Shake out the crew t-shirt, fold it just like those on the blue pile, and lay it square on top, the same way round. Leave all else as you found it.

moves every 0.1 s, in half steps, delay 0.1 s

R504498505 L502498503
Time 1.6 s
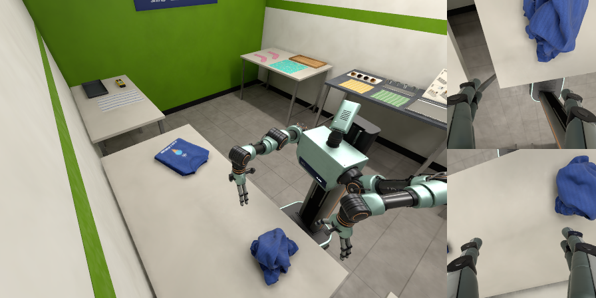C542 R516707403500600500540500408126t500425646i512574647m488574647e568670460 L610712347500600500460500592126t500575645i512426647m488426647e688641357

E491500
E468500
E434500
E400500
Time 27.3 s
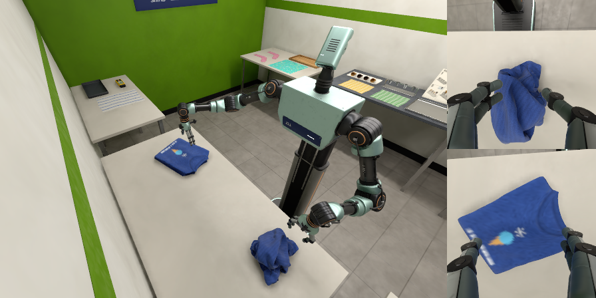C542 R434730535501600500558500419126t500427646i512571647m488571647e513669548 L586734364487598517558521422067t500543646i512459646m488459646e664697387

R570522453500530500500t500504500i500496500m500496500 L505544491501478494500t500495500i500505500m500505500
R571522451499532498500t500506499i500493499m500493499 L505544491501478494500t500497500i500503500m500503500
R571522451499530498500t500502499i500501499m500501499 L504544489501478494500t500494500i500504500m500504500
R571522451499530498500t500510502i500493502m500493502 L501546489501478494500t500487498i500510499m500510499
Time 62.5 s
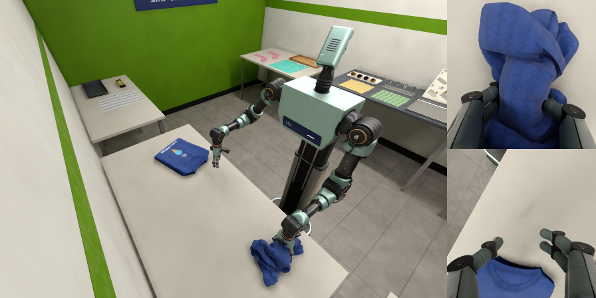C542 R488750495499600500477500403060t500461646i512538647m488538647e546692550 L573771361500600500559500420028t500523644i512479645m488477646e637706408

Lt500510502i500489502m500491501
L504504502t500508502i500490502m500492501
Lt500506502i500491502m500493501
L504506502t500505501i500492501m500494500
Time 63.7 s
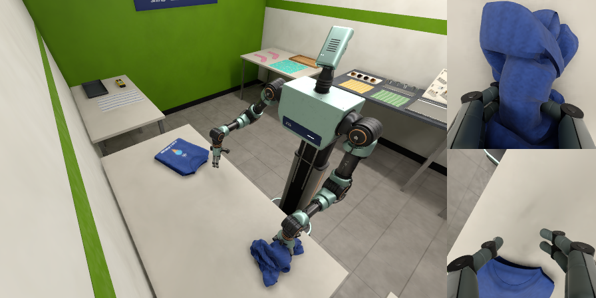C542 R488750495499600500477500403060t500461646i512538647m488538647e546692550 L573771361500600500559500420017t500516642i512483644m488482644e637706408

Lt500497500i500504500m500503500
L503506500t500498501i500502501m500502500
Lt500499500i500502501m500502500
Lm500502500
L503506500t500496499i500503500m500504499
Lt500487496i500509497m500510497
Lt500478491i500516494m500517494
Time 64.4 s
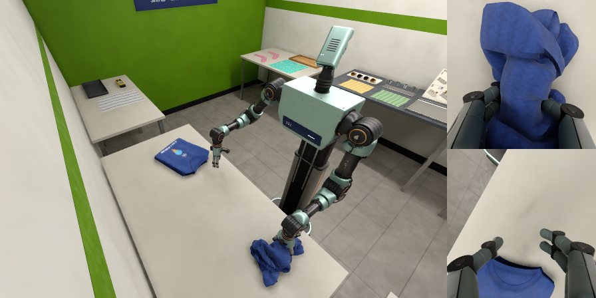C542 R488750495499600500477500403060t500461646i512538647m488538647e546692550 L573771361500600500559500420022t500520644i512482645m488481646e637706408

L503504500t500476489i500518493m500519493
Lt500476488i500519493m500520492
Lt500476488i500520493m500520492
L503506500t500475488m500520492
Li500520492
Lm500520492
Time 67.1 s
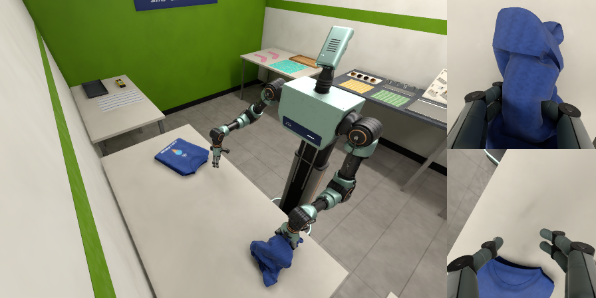C542 R488750495499600500477500403060t500461646i512538647m488538647e546692550 L572750361490599501559507419014t500515643i512484645m488484645e641706405

L463422502496504527500
L454424504493506529500i500521491m500521491
L454426504493506529500
L455428505493504529500
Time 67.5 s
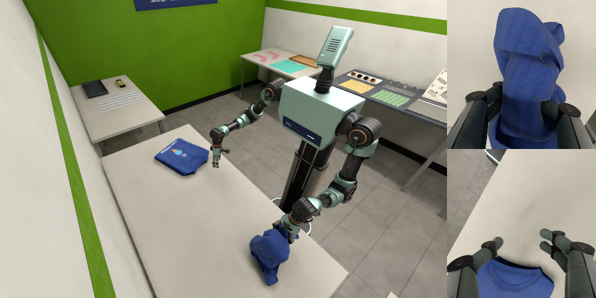C542 R488750495499600500477500403060t500461646i512538647m488538647e546692550 L563734361473596498555514417014t500515643i512485646m488484645e642705403

L454426504492504532500
L454426504492506532500
L454426504492506532500
L454426504493504529500
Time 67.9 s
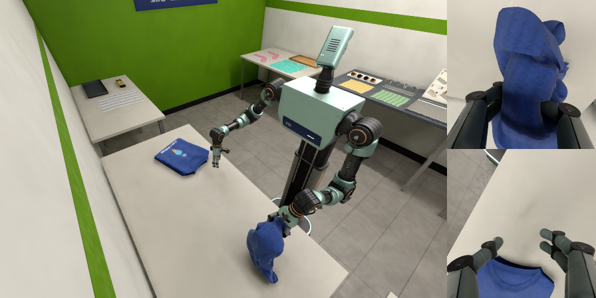C542 R488750495499600500477500403060t500461646i512538647m488538647e546692550 L552718362450587494547521414013t500515643i512485646m488484645e640705403

L454428504493504529500
L454426504491506530500
L457426504491506530500
L463422502491504528500
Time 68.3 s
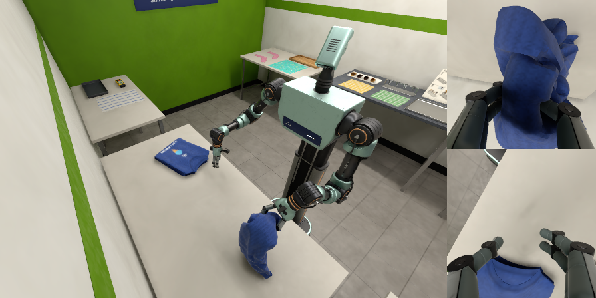C542 R488750495499600500477500403060t500461646i512538647m488538647e546692550 L543705362436576492540525412013t500515643i512485646m488484645e636705403

L468420498490504523500
L469418497489504519500
L469418497489504519500
L472420497489504519500
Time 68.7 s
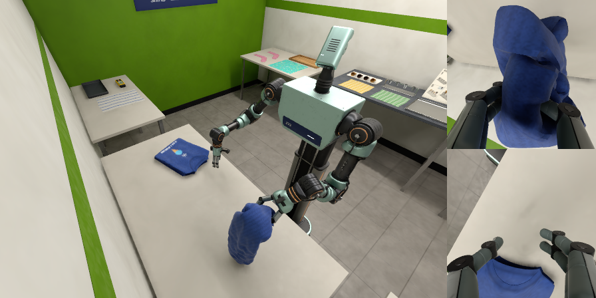C542 R488750495499600500477500403060t500461646i512538647m488538647e546692550 L534687362424564489534524409013t500514643i512484646m488484646e626704401

L472418497489504519500
L473418499489504519500
L472418497489504519500
L472418497489504519500
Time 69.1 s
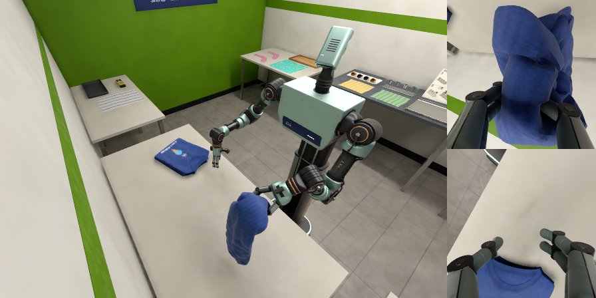C542 R488750495499600500477500403060t500461646i512538647m488538647e546692550 L528670361416553487528522407013t500514643i512484646m488484646e617701399

L471418495489504519500
L472420497489502519500
L475424497489502519500
L486450499493502513500
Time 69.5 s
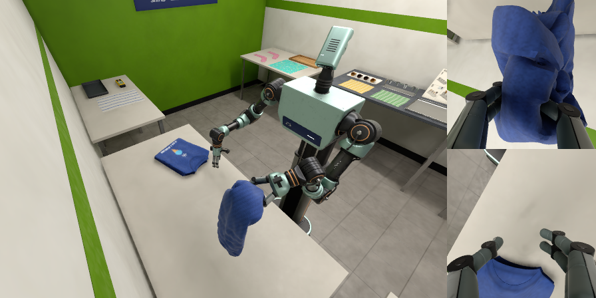C542 R488750495499600500477500403060t500461646i512538647m488538647e546692550 L521654360410541485524518405013t500514643i512484646m488484646e607697397

L497480500
hold
hold
hold
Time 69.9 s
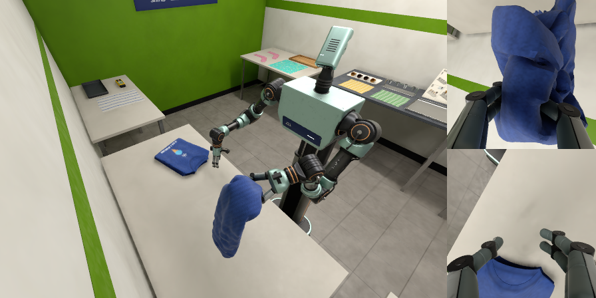C542 R488750495499600500477500403060t500461646i512538647m488538647e546692550 L520651360409538485523518404013t500514643i512484646m488484646e606696396

hold
E499499
E485493
E465483
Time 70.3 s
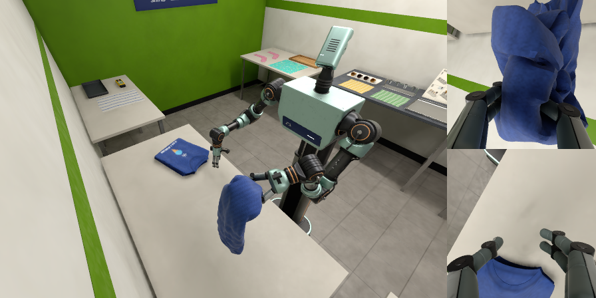C542 R488750495499600500477500403060t500461646i512538647m488538647e546692550 L520651360409538485523518404013t500514643i512484646m488484646e606696396

E451476
E457478
hold
hold
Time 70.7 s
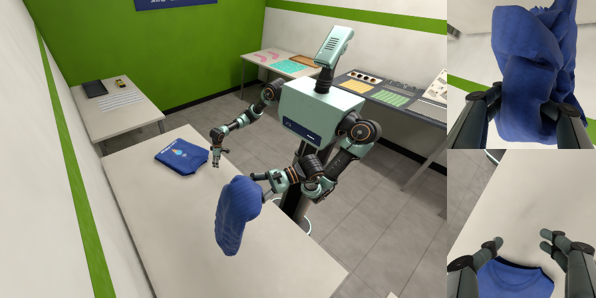C542 R488750495499600500477500403060t500461646i512538647m488538647e546692550 L520651360409538485523518404013t500514643i512484646m488484646e606696396

hold
hold
hold
hold
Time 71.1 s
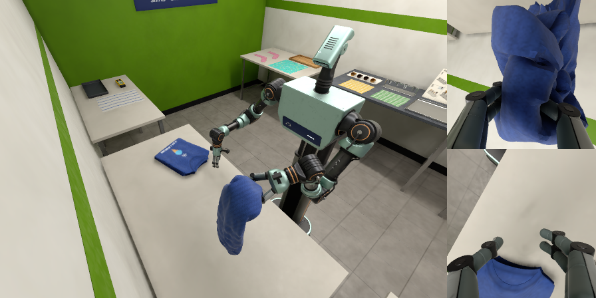C542 R488750495499600500477500403060t500461646i512538647m488538647e546692550 L520651360409538485523518404013t500514643i512484646m488484646e606696396

hold
hold
hold
hold
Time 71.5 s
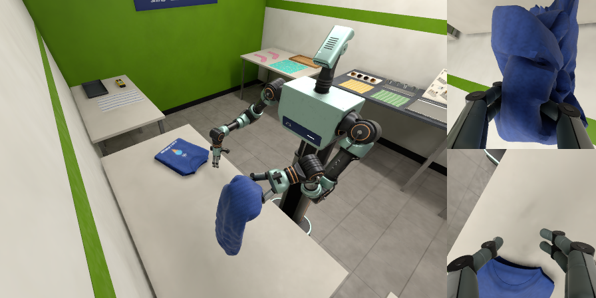C542 R488750495499600500477500403060t500461646i512538647m488538647e546692550 L520651360409538485523518404013t500514643i512484646m488484646e606696396

hold
hold
hold
hold
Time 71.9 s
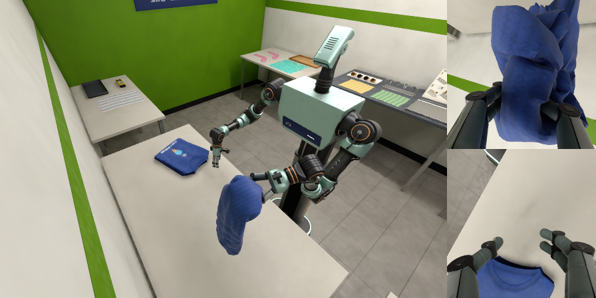C542 R488750495499600500477500403060t500461646i512538647m488538647e546692550 L520651360409538485523518404013t500514643i512484646m488484646e606696396

hold
hold
hold
hold
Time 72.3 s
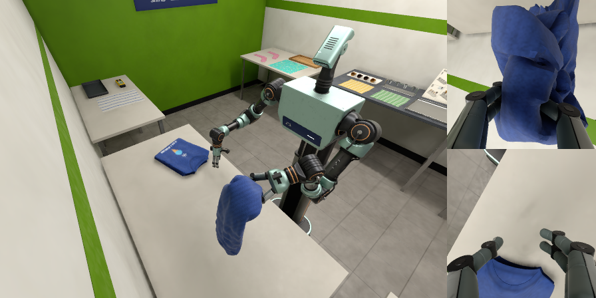C542 R488750495499600500477500403060t500461646i512538647m488538647e546692550 L520651360409538485523518404013t500514643i512484646m488484646e606696396

hold
hold
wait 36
R505488481492506494500t500499500i500501500m500501500
R511480462483514486500t500497500i500502500m500502500
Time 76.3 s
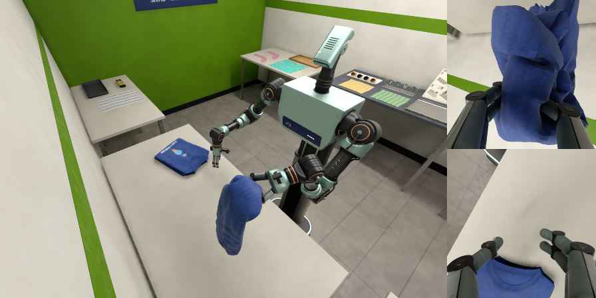C542 R488750494501600499476499403060t500461646i512538647m488538647e546692550 L520651360409538485523518404013t500514643i512484646m488484646e606696396

R511474452479518485500
R513476451477518484500t500497500i500503500m500503500
R513474451477518484500
R513474453479518482500t500498500i500503500m500503500
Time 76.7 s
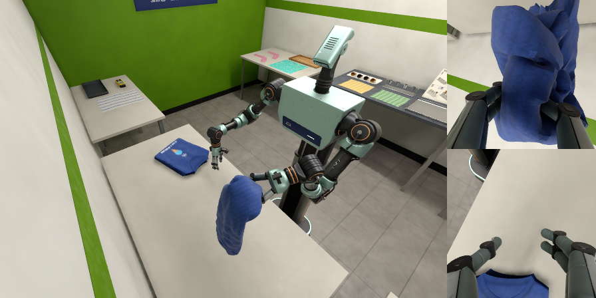C542 R490745484511598483463488408065t500458646i512541647m488541647e542692548 L520651360409538485523518404013t500514643i512484646m488484646e606696396

R513474453479518482500
R511476452477518484500t500497500i500503500m500503500
R513476451479518485500t500498500
R514476452479518485500t500497500i500503500m500503500
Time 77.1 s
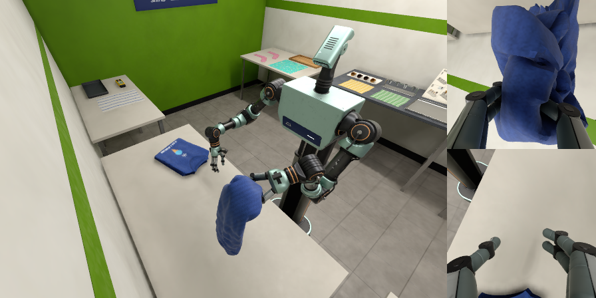C542 R492740474519592467450480416070t500456646i512543647m488543647e540692547 L520651360409538485523518404013t500514643i512484646m488484646e606696396

R514476452477518484500i500502500m500502500
R513476453477518484500t500498500i500502500m500502500
R513476453477518484500i500502500m500502500
R514476452477518484500t500498500i500503500m500503500
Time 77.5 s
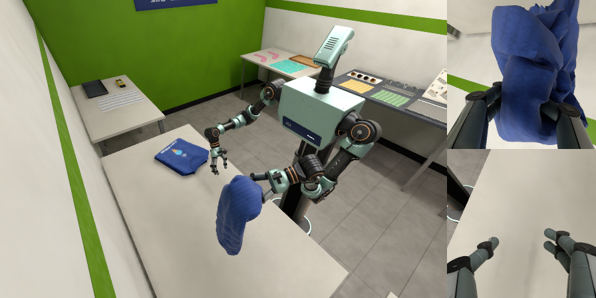C542 R495735463524583450437474427074t500454646i512545647m488545647e540692545 L520651360409538485523518404013t500514643i512484646m488484646e606696396

R514478452479518482500t500498500i500502500m500502500
R514478452479518482500t500497500i500503500m500503500
R514478452479518485500i500502500m500502500
R514476452479518485500t500497500i500503500m500503500
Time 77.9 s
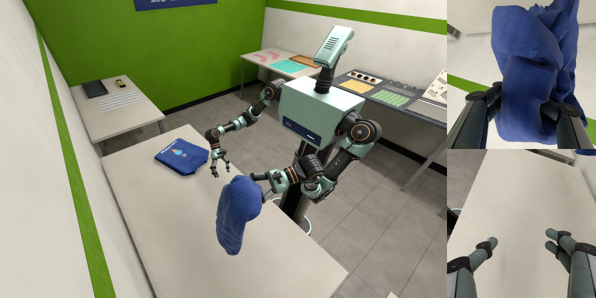C542 R497731454526573437426472438079t500451646i512548647m488548647e541694543 L520651360409538485523518404013t500514643i512484646m488484646e606696396

R514476452479518485500i500502500m500502500
R514476452477518484500t500498500i500502500m500502500
R515478450477518484500
R514478452477518484500t500498500i500502500m500502500
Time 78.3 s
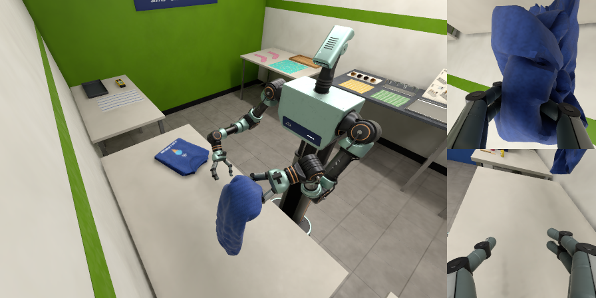C542 R499726442524558422415473454084t500449646i512550647m488550647e546697540 L520651360409538485523518404013t500514643i512484646m488484646e606696396

R515476450477518484500i500502500m500502500
R514478452479518485500t500497500i500503500m500503500
R514478452479518485500
R514478452479518485500t500497500i500503500m500503500
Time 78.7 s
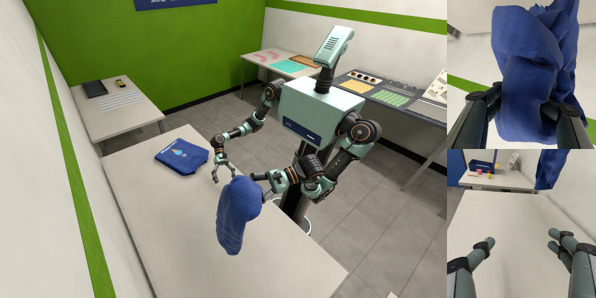C542 R501721432519542411407477469089t500446646i512552647m488552647e552701534 L520651360409538485523518404013t500514643i512484646m488484646e606696396

R516478453479518482500
R517476452479518482500t500498500i500503500m500503500
R515478450479518485500i500502500m500502500
R514476452479518485500t500498500i500502500m500502500
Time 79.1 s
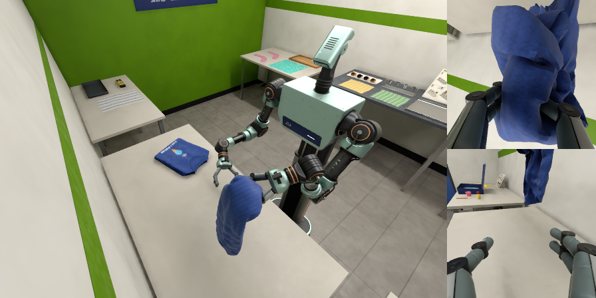C542 R504717423512528405403485483093t500444646i512555647m488555647e558703529 L520651360409538485523518404013t500514643i512484646m488484646e606696396

R514478452479518485500
R515478450477518484500t500497500i500503500m500503500
R515478450477518484500i500502500m500502500
R514478455480516483500
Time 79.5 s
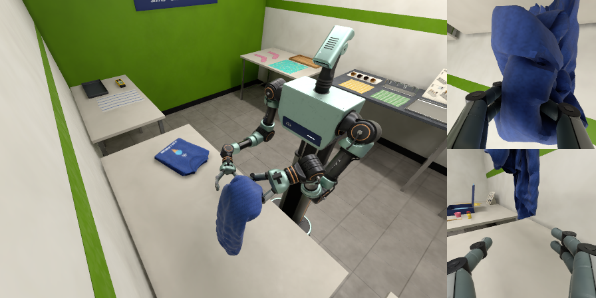C542 R506713412502512401400494497098t500442646i512557647m488557647e567706520 L521651360409538485523518404013t500514643i512484646m488484646e606696396

R510484472488510490500
R506492490
hold
hold
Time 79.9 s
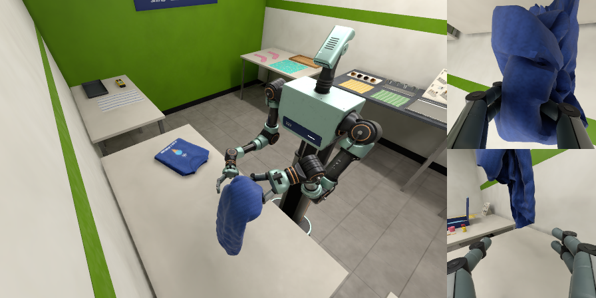C542 R507710407497505400400500503099t500441646i512557647m488557647e573706513 L521651360409538485523518404013t500514643i512484646m488484646e606696396

hold
hold
hold
hold
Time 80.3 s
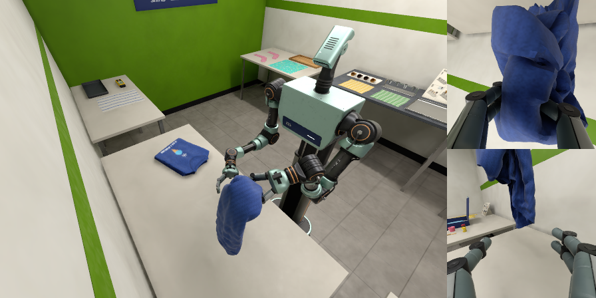C542 R507710407497505400400500503099t500441646i512557647m488557647e573706513 L521651360409538485523518404013t500514643i512484646m488484646e606696396

hold
hold
hold
hold
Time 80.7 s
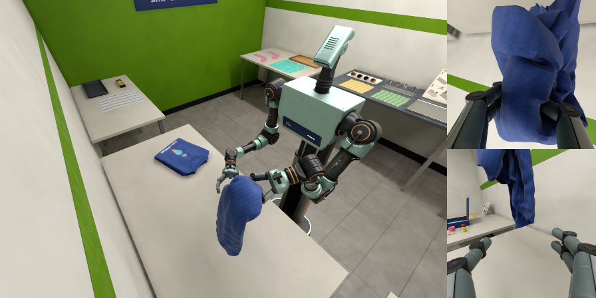C542 R507710407497505400400500503099t500441646i512557647m488557647e573706513 L521651360409538485523518404013t500514643i512484646m488484646e606696396

hold
hold
hold
hold
hold
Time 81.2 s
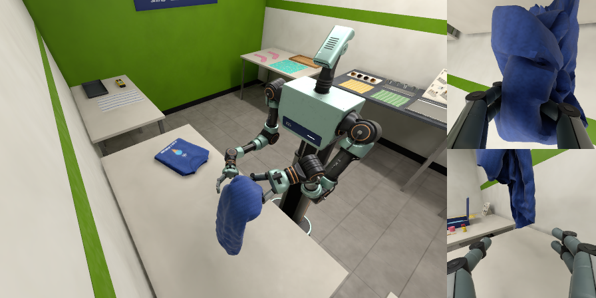C542 R507710407497505400400500503099t500441646i512557647m488557647e573706513 L521651360409538485523518404013t500514643i512484646m488484646e606696396

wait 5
R492502478499502502500
R484504453497504500500
R479504438
R479506441497502500500
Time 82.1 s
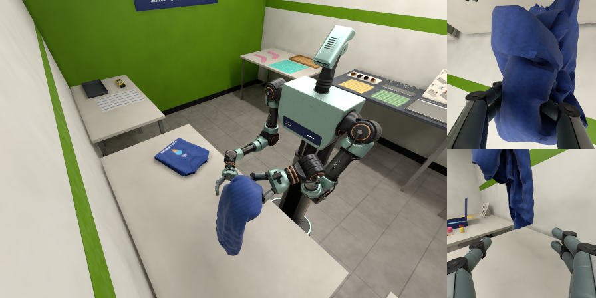C542 R505711401495504400400500505099t500441646i512557647m488557647e571706505 L521651360409538485523518404013t500514643i512484646m488484646e606696396

R476504441497502500500
R479504444497504500500
R479502444 L502496504
R479504444497504500500
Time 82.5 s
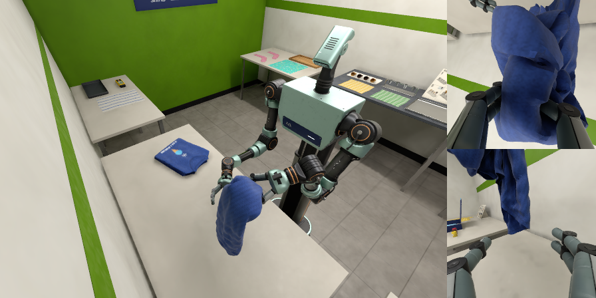C542 R500712389494502400400500506099t500441646i512557647m488557647e566705494 L520651360409538485523518404013t500514643i512484646m488484646e606696396

R480504446
R487502463
R496500486
hold
